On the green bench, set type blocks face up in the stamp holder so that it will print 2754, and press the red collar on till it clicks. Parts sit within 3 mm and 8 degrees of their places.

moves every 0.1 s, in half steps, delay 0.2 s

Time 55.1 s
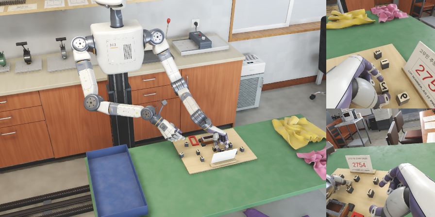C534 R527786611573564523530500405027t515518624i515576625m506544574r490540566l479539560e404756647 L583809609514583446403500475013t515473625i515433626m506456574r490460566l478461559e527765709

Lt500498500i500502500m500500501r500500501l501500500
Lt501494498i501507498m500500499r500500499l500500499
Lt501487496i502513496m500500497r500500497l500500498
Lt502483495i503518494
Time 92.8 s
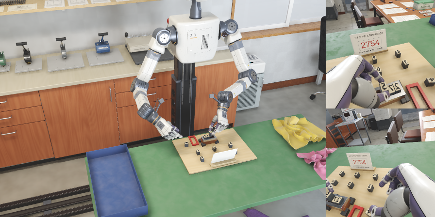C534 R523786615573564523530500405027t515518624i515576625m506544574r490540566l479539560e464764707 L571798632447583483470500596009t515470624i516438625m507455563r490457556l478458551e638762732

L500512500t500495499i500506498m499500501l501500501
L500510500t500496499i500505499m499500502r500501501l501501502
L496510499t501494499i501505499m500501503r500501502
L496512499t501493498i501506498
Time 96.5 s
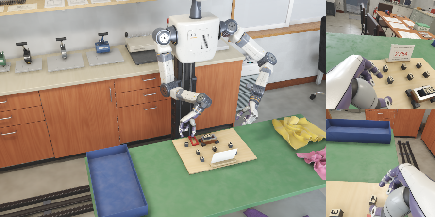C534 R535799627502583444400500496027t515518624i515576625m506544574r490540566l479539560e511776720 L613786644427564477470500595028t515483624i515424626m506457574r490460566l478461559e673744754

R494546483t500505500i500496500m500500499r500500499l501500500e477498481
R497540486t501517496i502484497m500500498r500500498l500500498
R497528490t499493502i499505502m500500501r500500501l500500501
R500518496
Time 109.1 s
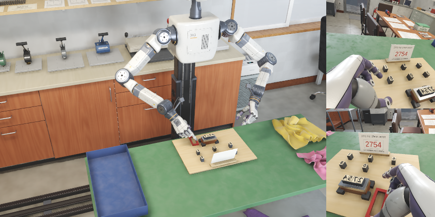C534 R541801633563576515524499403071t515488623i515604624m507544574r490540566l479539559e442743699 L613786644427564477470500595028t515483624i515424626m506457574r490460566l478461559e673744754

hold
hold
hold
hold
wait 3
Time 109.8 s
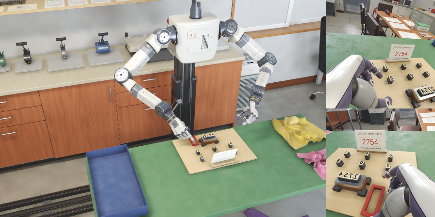C534 R540803633564576516524500403071t515488623i515604624m507544574r490540566l479539559e441743699 L613786643427564477470500595028t515483624i515424626m506457574r490460566l478461559e673744754

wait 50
R508518501t500503501i500499500
R517536500
R521544502
R518538498
R511528500
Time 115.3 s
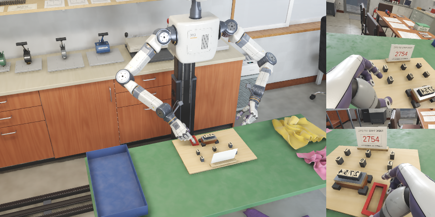C534 R543808634564575516524500403066t515491624i515599626m507544574r490540566l479539559e445746698 L613786644427564477470500595028t515483624i515424626m506457574r490460566l478461559e673744754

R506518500i500504499
R502508501
hold
hold
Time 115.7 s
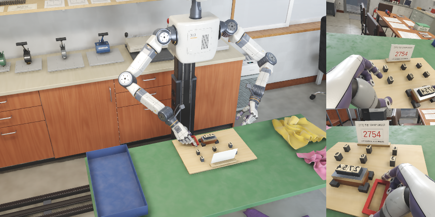C534 R544812634564576516524500403067t515491624i515601625m507544574r490540566l479539559e447749698 L613786644427564477470500595028t515483624i515424626m506457574r490460566l478461559e673744754

Rt500506500i500494500
Ri500489501
Rt500505500i500495500
Rt500505500i500496500
Rt500509501i500492501
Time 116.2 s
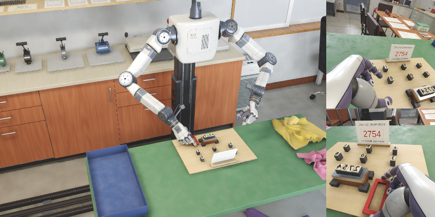C534 R544812634564576516524500403058t515497624i515595625m507544574r490540566l479539559e447749698 L613786644427564477470500595028t515483624i515424626m506457574r490460566l478461559e673744754

Rt501525501i501476501m500500497r500500498l500500498
Rt501538498i502461497r500500497
Rt501535498i502463497m500500497r500500497l501500497
Rt501535497i502462496m500500497r500500497
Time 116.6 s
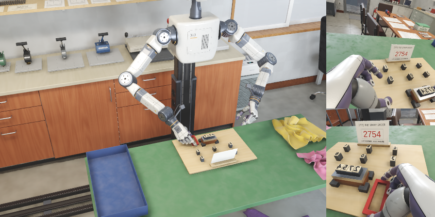C534 R544812634564576516524500403053t515501625i515594626m507544572r490540565l479539558e447749698 L613786643427564477470500595028t515483624i515424626m506457574r490460566l478461559e673744754

Rt502536497m500500497r500500497l501501498
Rm500500497r500500497l500501498
hold
R502488501500502500500t502535497i503463497m500500497r500501497l500500498
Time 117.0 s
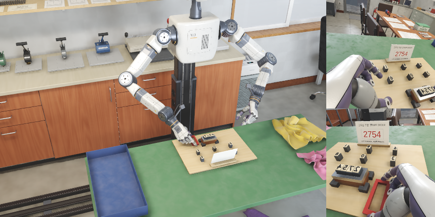C534 R545812634564576515524500403053t515501625i515593626m507544568r490540560l479540554e447749698 L613786644427564477470500595028t515483624i515424626m506457574r490460566l478461559e673744754

R504462501500508500500
R516440504500520500500m500500497l500501498e507530543
R524432505500540500500i502463496r499501498e534564573
R528440504500554500500
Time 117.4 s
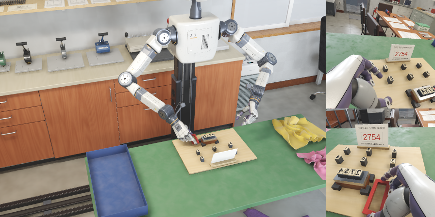C534 R546804634565576510515500401053t515501625i516593626m507544564r490541557l479541552e447751703 L613786643427564477470500595028t515483624i515424626m506457574r490460566l478461559e673744754

R529454503500562500500m500501499r499501499l500501499
R530466501500562500500
R532476501500562500500t502534497i503465497r500501499
R533484502499562502500t502533498i503466498e640558564
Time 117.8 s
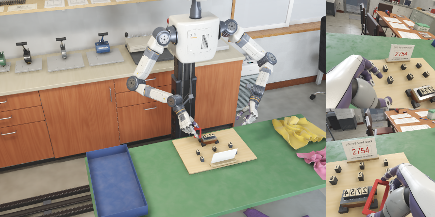C534 R551796634564575487479501402053t515500625i515593626m507545563r490542556l478542551e464768720 L613786644427564477470500595028t515483624i515424626m506457574r490460566l478461559e673744754

R535490503499562502500e628538540
R537492504499562502500t502531498i502468498e611522513
R540494502500562500500t502532498e597510488
R540500502500560500500i502467497e591504470
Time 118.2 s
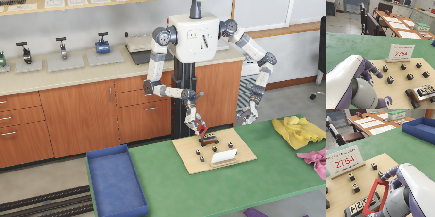C534 R557794633553576461440500420054t515500625i516593626m507545563r490543556l478542551e489777729 L613786644427564477470500595028t515483624i515424626m506457574r490460566l478461559e673744754

R540504501500560500500i502468498e589496459
R538508502499556502500t501531499e579490451
R533510502499550502500t501530499i501470498e566486446
R525516501499538502500t502529499e550486453
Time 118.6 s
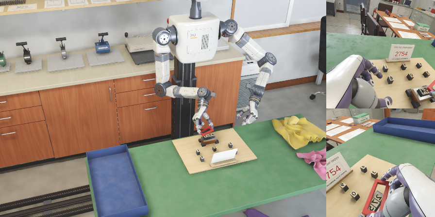C534 R563794633533576443413501450054t515500625i516593626m507545563r490543556l478542551e505777722 L613786643427564477470500595028t515483624i515424626m506457574r490460566l478461559e673744754

R517520500500526500500t502531499i501468498e534488468
R509518499500514500500t502532498e519492484
R504510500e509496493
hold
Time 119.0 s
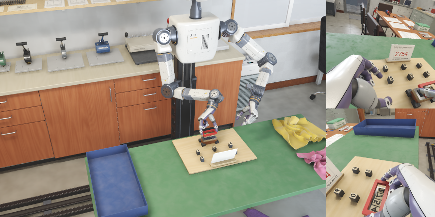C534 R567798633520575437405500469054t515500625i515592626m507545563r490543556l478542551e513774715 L613786643427564477470500595028t515483624i515424626m506457574r490460566l478461559e673744754

hold
R498504499502500501500t501530499i502470499e496500494
R496506499e492498486
R496508499t501528499i502471499e491498484
R500508500t501530499i502469498e491498486
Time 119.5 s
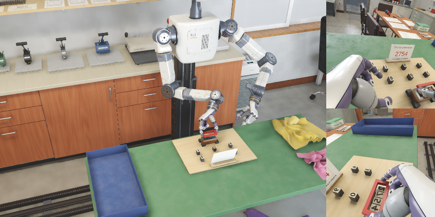C534 R567799633519576438405499470054t515500625i515593626m507545563r490543556l478542551e513774714 L613786644427564477470500595028t515483624i515424626m506457574r490460566l478461559e673744754

R500510500t501532499i503468498e495498492
R500510500e499498497
R500512500
R502512501t501534498i502465497
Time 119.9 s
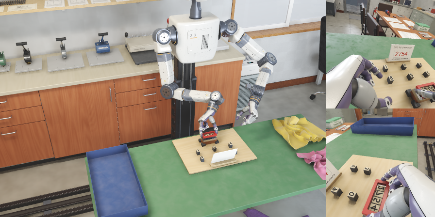C534 R566800633519576438405499470054t515500625i515593626m507545563r490543556l478542551e511774712 L613786643427564477470500595028t515483624i515424626m506457574r490460566l478461559e673744754

R502508501t502536497i502463496
R500506500t502537497i502462496
R500504500
hold
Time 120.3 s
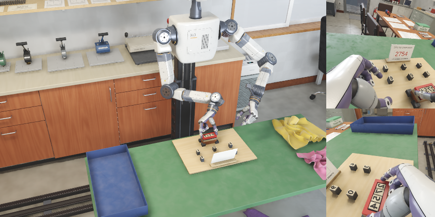C534 R567802633519576438405500470054t515500625i516592626m507545563r490543556l478542551e511774713 L613786643427564477470500595028t515483624i515424626m506457574r490460566l478461559e673744754

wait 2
R500504500
R500506500
R499508502
R499508502
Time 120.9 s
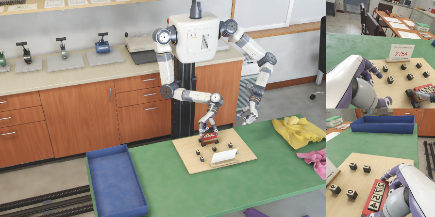C534 R567803633519576438405500470054t515500625i516592626m507545563r490543556l478542551e511774713 L613786644427564477470500595028t515483624i515424626m506457574r490460566l478461559e673744754

hold
hold
R500502500
R500498500t501536497i502463496
R500494500
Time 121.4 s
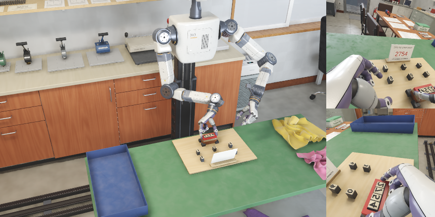C534 R567803633520576438405500470054t516500625i516592626m507545563r490543556l478542551e511774713 L613786644427564477470500595028t515483624i515424626m506457574r490460566l478461559e673744754

R500492500500502500500
R500492500
hold
hold
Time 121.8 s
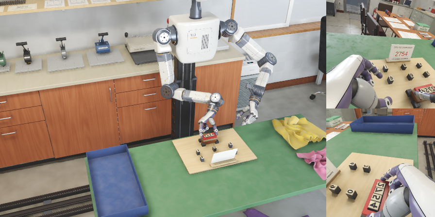C534 R567802633519576438404500470054t515500625i516592626m507545563r490543556l478542551e512774713 L613786643427564477470500595028t515483624i515424626m506457574r490460566l478461559e673744754

hold
R500502500
R500506500
hold
hold
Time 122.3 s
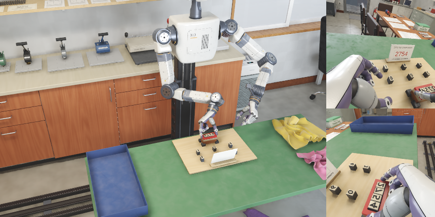C534 R567803633519576438404500470054t515500625i516592626m507545563r490543556l478542551e512774713 L613786643427564477470500595028t515483624i515424626m506457574r490460566l478461559e673744754

hold
Rt501518500i500481500
Rt500499500i500499500
Rt500498500i500502500
Rt500497500i500504500
Rt500491499i500510499m500499503r500499502l500499501
Rt500491498i500510498m500499507r500498506l500500503
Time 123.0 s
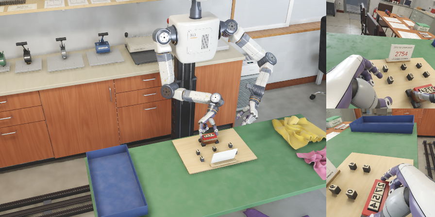C534 R567803633519576438404500470058t515497624i515595626m507545563r490543556l478542551e512774713 L613786643427564477470500595028t515483624i515424626m506457574r490460566l478461559e673744754

Rt500494499m500498507r500499505l500499504
Rm500500506l501497504
Rm500500504r500500502l501498504
Rm499500503r500500502l501499504
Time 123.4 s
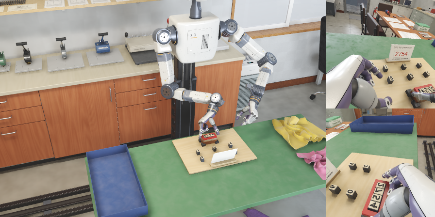C534 R567803633519576437404500470070t515488623i515603625m507543571r490541561l478540555e512774713 L613786643427564477470500595028t515483624i515424626m506457574r490460566l478461559e673744754

Rr500500502
Rm500500501r500500502
Rr500500502l500500501
hold
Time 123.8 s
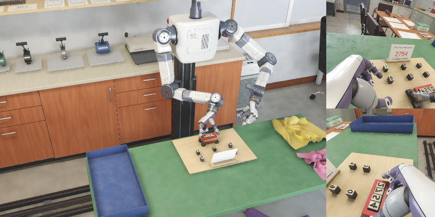C534 R567803633519576437404500470070t515488623i515603625m506543574r490541565l479539559e512774713 L613786643427564477470500595028t515483624i515424626m506457574r490460566l478461559e673744754

Rr500500501
Rr500499501
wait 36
R499486504
R496462511
R491436522e489502500
R488416536e487504501
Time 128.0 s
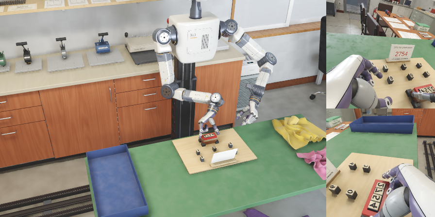C534 R566801633519576438404500470070t515488623i515603625m506543574r490540566l479539560e511774713 L613786643427564477470500595028t515483624i515424626m506457574r490460566l478461559e673744754

R487412544e490504503
R487420544
R489438534
R493456525
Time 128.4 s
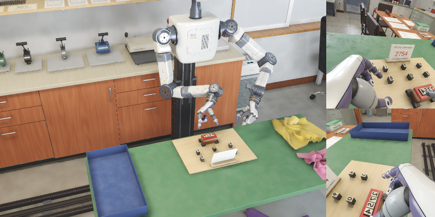C534 R564785641519576438405500470070t515488623i515603625m506543574r490540566l479539560e509775714 L613786644427564477470500595028t515483624i515424626m506457574r490460566l478461559e673744754

R496472516
hold
hold
hold
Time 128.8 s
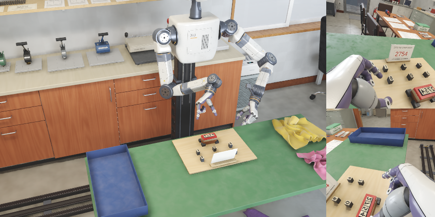C534 R563777645519576438405500470070t515488623i515603625m506543574r490540566l479539560e510775714 L613786643427564477470500595028t515483624i515424626m506457574r490460566l478461559e673744754

hold
hold
hold
hold
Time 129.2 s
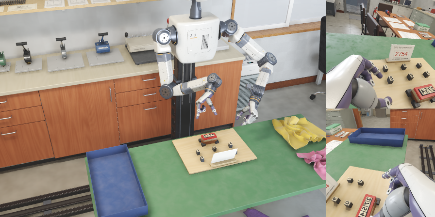C534 R563777645519576438404500470070t515488623i515603625m506543574r490540566l479539560e510775714 L613786643427564477470500595028t515483624i515424626m506457574r490460566l478461559e673744754

hold
hold
hold
hold
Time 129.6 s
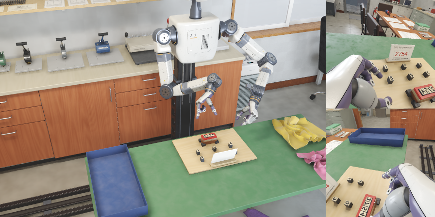C534 R563777645519576438404500470070t515488623i515603625m506543574r490540566l479539560e510775714 L613786644427564477470500595028t515483624i515424626m506457574r490460566l478461559e673744754

hold
hold
hold
hold
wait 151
done
